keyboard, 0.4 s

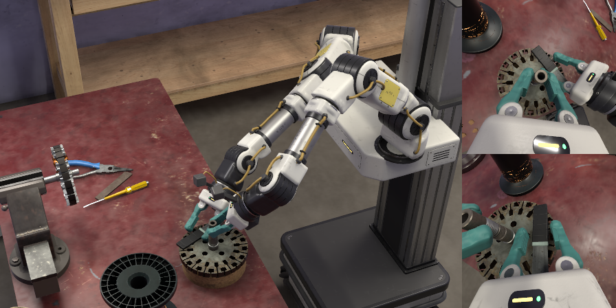R -87 1273 1274, -52 56 -65, -78 0 62, 36. L -47 1219 1233, -70 70 11, 15 -1 99, 18. Camera 1347, -1 63 77, 100 1 0

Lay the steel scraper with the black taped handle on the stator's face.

R> d10 r35 w50 L> d14 r14 s2 z18
